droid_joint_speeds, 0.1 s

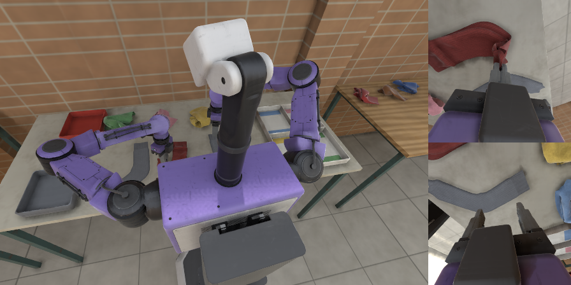R joints 126 23 46 102 -39 -71 10, 486 -103 957, 0 0 -100, 92 -39 0, 72. L joints 93 51 76 120 -57 -103 -31, 392 175 900, -12 8 -99, -73 66 15, 5. Torso joints 754. Base. Camera -184 112 1667, 62 -19 -76, -26 -96 3

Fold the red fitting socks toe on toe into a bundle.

[-0.02, -0.01, -0.01, 0.00, -0.02, 0.02, 0.00, 0.23, -0.10, -0.59, 0.02, -0.63, 0.28, -0.24, 0.30, 0.98, 0.010, 0.000, 0.000, 0.00]
